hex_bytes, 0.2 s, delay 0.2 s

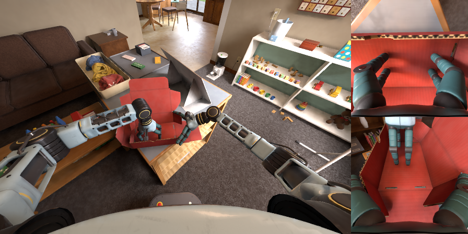R -3 556 350, -87 49 -4, -8 -6 99, 112, tips 19 -96 111, 19 93 114, -19 94 113, -19 -93 114. L -139 579 317, 0 100 0, -100 0 -10, 83, tips 18 50 131, 19 -49 131, -19 -51 131, -19 51 131. Base. Head -3 53. Camera 1416, 0 79 61, 100 0 0

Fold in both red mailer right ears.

7EA83576A7EF83D7F50008008008008008137F98008008008007FD7F48038057D98008008003CB800800800800800800800800800800800800800800800800800
